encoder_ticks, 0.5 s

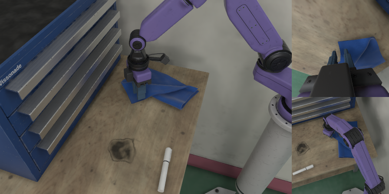R joints 30 -46 38 98 0 44 -27, 506 45 42, 0 0 -100, 68 -73 0, 25. Camera 283 639 668, 22 -66 -71, -95 -32 0
2393,1520,2481,3161,2050,2550,1740,25

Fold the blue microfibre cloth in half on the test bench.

2399,1513,2522,3157,2050,2513,1736,25
